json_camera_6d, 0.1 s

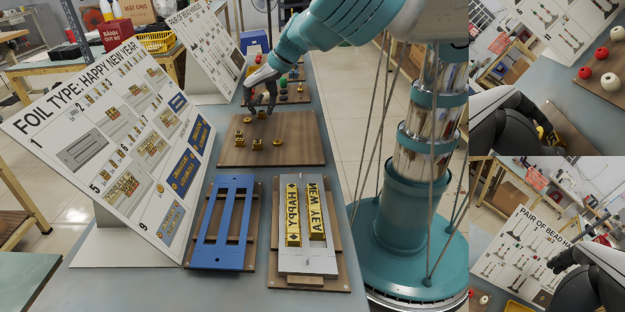R 85 -501 813, 13 82 56, -92 -12 38, 96, tips 15 -12 123, 21 106 124, 4 106 125. L 73 -125 796, 13 82 56, 95 6 -30, 15, tips 15 -26 125, 16 -68 126, 6 -43 74. Base. Camera 379, -13 -82 -56
{"right": {"position": [0.085, -0.501, 0.813], "rotation": [-0.380, 0.564, -0.733, -0.916, -0.121, 0.383], "gripper": 0.096, "thumb": [0.015, -0.012, 0.123], "index": [0.021, 0.106, 0.124], "middle": [0.004, 0.106, 0.125]}, "left": {"position": [0.073, -0.125, 0.796], "rotation": [0.282, -0.575, 0.768, 0.951, 0.060, -0.304], "gripper": 0.015, "thumb": [0.015, -0.026, 0.125], "index": [0.016, -0.068, 0.126], "middle": [0.006, -0.043, 0.074]}, "base": [0.000, 0.000, 0.000]}

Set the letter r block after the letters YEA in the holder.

{"right": {"position": [0.085, -0.501, 0.813], "rotation": [-0.380, 0.565, -0.733, -0.916, -0.121, 0.383], "gripper": 0.096, "thumb": [0.015, -0.012, 0.123], "index": [0.021, 0.106, 0.124], "middle": [0.004, 0.106, 0.125]}, "left": {"position": [0.073, -0.124, 0.797], "rotation": [0.282, -0.575, 0.768, 0.951, 0.060, -0.304], "gripper": 0.015, "thumb": [0.015, -0.026, 0.125], "index": [0.015, -0.067, 0.126], "middle": [0.006, -0.043, 0.073]}, "base": [0.000, 0.000, 0.000]}
